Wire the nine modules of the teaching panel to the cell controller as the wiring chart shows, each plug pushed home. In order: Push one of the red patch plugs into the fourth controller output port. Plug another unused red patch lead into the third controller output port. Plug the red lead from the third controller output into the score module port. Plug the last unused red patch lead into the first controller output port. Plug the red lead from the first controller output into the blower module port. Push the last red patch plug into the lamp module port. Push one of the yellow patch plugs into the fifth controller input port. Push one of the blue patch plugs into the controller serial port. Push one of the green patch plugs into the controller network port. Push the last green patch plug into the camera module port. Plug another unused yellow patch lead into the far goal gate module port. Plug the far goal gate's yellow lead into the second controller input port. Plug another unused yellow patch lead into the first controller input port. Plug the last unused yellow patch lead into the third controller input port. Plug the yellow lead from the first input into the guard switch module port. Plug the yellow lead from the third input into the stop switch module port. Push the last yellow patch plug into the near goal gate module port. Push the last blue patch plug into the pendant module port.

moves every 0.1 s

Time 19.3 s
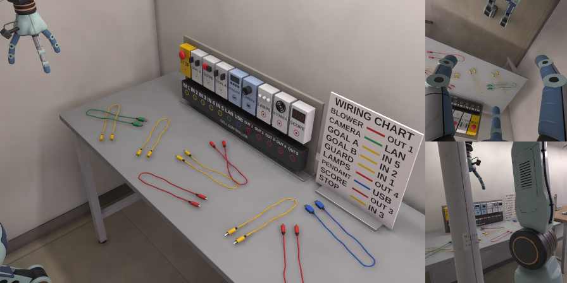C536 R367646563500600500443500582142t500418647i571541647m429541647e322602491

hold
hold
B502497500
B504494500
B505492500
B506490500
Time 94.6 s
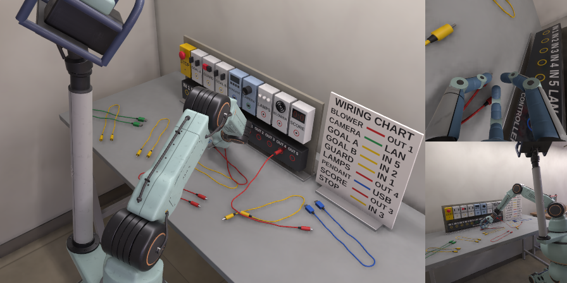C536 R502749600464561570564461566019t500482646i515509646m485509647e499651497

R500500500
hold
R500501500
R499508501
R498515501
R499515501
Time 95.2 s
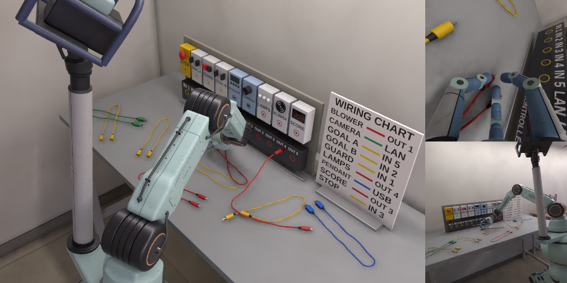C536 R501752600464562570564461566019t500482646i515509646m485509647e499654498

R500511500
R500509499
R500509500
Rt500499501m495499502
Rt500496502m496499501
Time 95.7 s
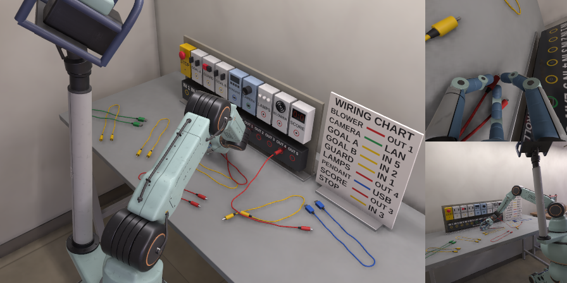C536 R501755600464561571564461566015t500486645i515509646m487509646e499656499

hold
Rt500495503m495499501
Rt500494503
Rt500497502i499499500m498498501
R501506501t500503499i492495496m506494497
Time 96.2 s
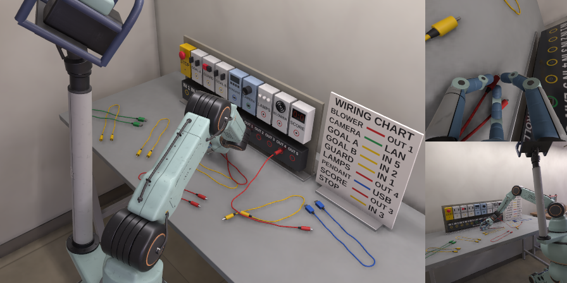C536 R501755600464561571564461566015t500486645i515509646m487509646e499656499

Rt500508496i486492492m513491492
Rt500510495i484491490m515489490
Rt500508496i490494494
Rm513488491
Ri492496496m512487492
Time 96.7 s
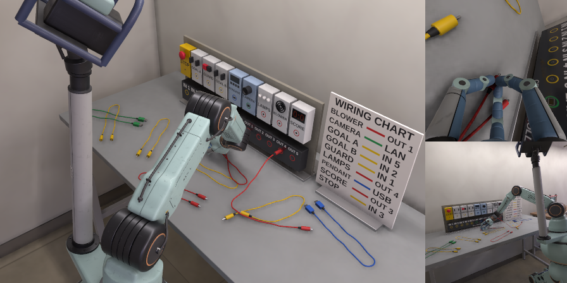C536 R501755600464561571564461566005t500489644i507503642m491510644e499656499

Rm511487492
hold
R500501501
R500495500
R502486499500502499500
R505479496500506499500t500506497i498501499m506489495
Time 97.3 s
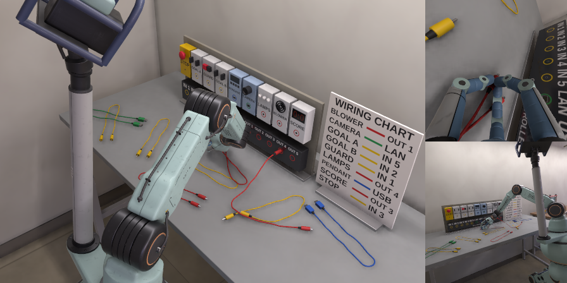C536 R502751600467561572565460565003t500488644i504502641m491508645e499653498

R507479492500510500500i499502500m505490495
R511486489500514500500
R514493488500516500500m505490495
R516496487500516500500
R516496487500517500500i501500500m505489495
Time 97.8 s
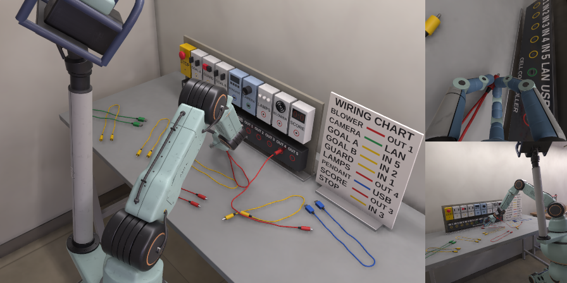C536 R509745594487561578580460544004t500487645i504503641m490508645e496643492

R515495487500517500500
R514495487500517500500t500506497i500499500m504490496
R515495487500517500500t500504498i503501502m501493498
R515495487500517500500i502501502m502492498
R514495487501517500500t500506497i500499500m504491496
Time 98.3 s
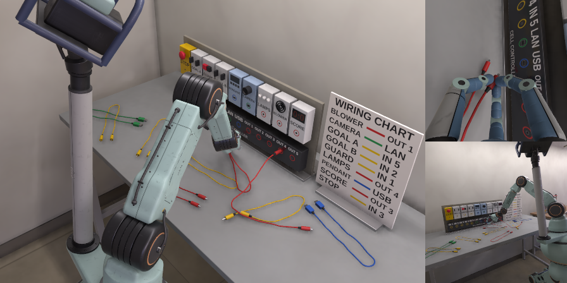C536 R518743587512561579590461517007t500486645i506504643m489507646e494636488

R515496487500518500500t500506498i499499500m504492497
R515496488500517500500i498499499m505492496
R515496488500517500500t500508497i497499498m507491495
R516495488500517500500t500509495i496498497m509490493
R515496487500518500500t500510495i495497497m510490493
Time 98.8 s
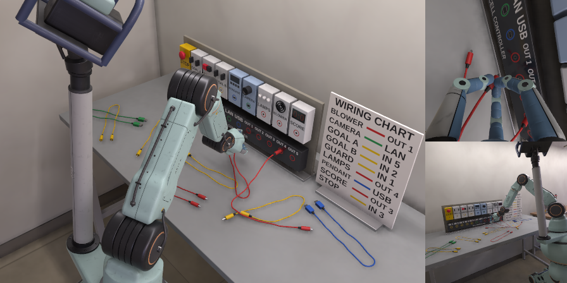C536 R527740580536561571591461488003t500487645i503502640m489507645e490632486

R515495487500518500500t500511494i496497497m511489492
R515495487500518500500m511489492
R515495487500517500500
R515495487501517499500
R515496488501517499500
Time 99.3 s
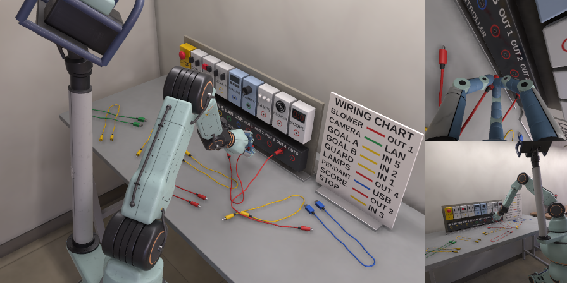C536 R536738572557560557582461459002t500488645i502501640m489507645e488631486

R516498492500516500500
R520500499500513500500
R520502505500509500500t500509495i499499499m510490493
R516503508t500506497i502500502m506492496
R511502507
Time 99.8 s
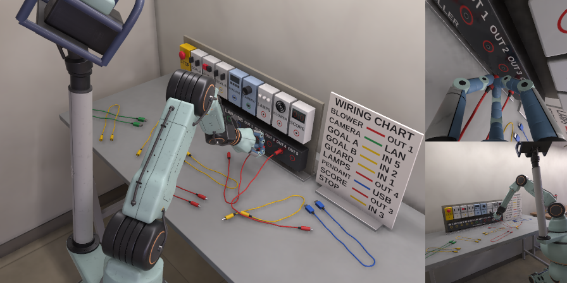C536 R546738573565560547575461446003t500488645i503501640m489507645e489634489

R505501504i502500501
Rt500504498i504503502m502494498
Rt500503498
hold
hold
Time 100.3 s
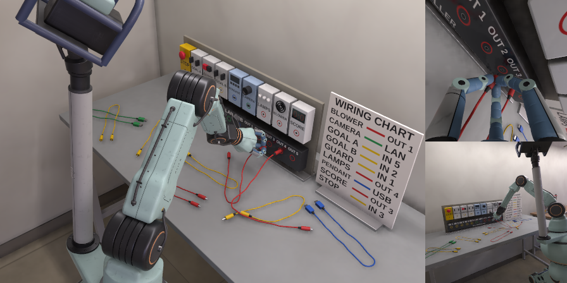C536 R546738573565560547575461446007t500486645i507504643m488507646e490635489

R502499501500498500500t500505498m504495498
R504498502500496500500
R504498502500495500500
R504498502499496500500
Ri499499500
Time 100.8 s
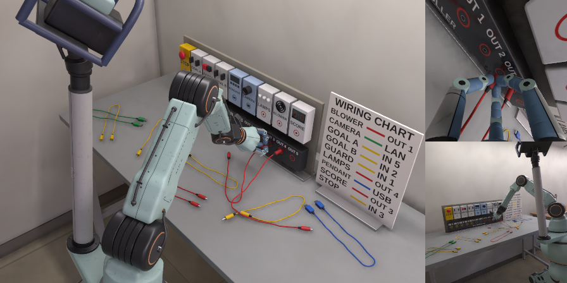C536 R548737574562560550578461451007t500487645i507504643m488507646e491635488

R501499501500499500500
R500500500
hold
hold
R500500501
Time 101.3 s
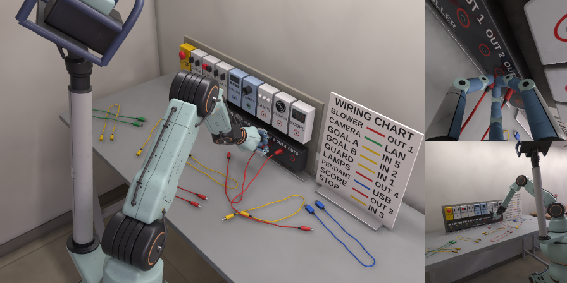C536 R548737574562560551578461451006t500487645i506503643m488507646e491634488

R501500501
R502500501
R503500502
R503500503
R503500503t500504499m505496497
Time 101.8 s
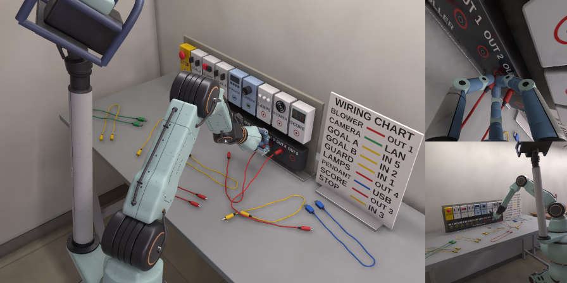C536 R549737575562560551578461451006t500487645i506503643m488507646e492635488

R504499503m506496497
R504499503t500506498i498499499m508495496
Ri497499499m509495495
R501500501t500499500i502501501m502499499
Rt500495503i506504504m495503503
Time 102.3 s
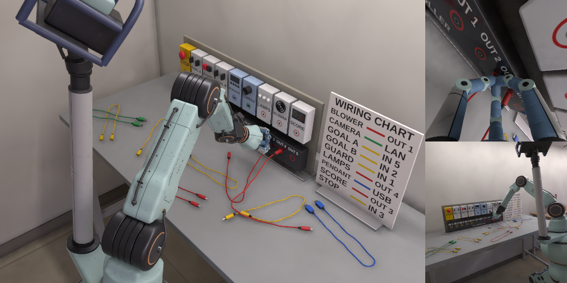C536 R550737576562560551578461451001t500490644i507504643m493504644e492636489

hold
hold
hold
Ri503501501
Ri503502501
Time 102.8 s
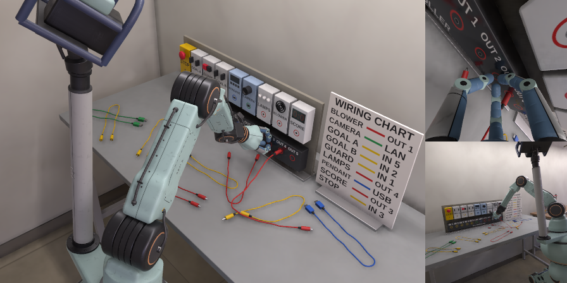C536 R550737576562560551578461451010t500486647i510506646m488506647e492636489

hold
R500500500t500496500i507504502m496503500
R498501498500498500500t500494500i510506502m495504500
R495501495500495500500i511506502m495503500
R492502492500491500500i510505501
R489504489500488500500i504502500m499500500
